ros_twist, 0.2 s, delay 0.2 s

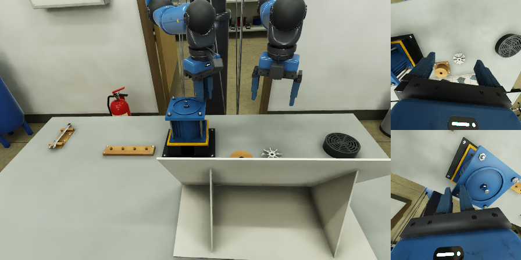R 429 -29 164, -1 0 -100, 61 -79 -1, 21. L 459 171 169, 0 0 -100, 34 94 0, 94. Camera 1042 -4 525, -78 -7 -63, -5 100 -6

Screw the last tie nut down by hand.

right_twist: {linear: {x: 0.003, y: 0.002, z: -0.002}, angular: {x: 0.00, y: -0.01, z: 0.01}}
right_gripper: {position: 0.020}
left_twist: {linear: {x: 0.002, y: -0.003, z: 0.000}, angular: {x: 0.00, y: 0.00, z: 0.00}}
left_gripper: {position: 0.094}
